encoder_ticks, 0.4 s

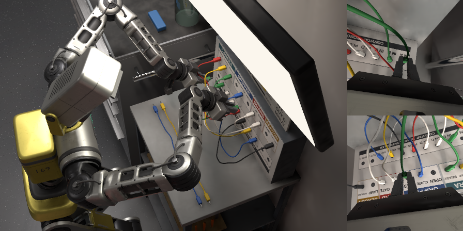R joints 115 19 -108 97 -116 64 -98, 576 -24 211, 74 8 -67, -10 100 0, 12. L joints 114 42 -126 114 -135 60 -84, 553 197 110, 74 8 -67, -10 99 0, 12. Torso joints 328. Base. Camera 123 -915 1603, 15 54 -83, 96 -28 -1
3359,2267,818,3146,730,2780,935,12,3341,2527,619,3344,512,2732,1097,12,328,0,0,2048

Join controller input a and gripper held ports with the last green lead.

3352,2263,817,3128,732,2769,918,0,3336,2521,622,3325,516,2723,1091,0,328,0,0,2048
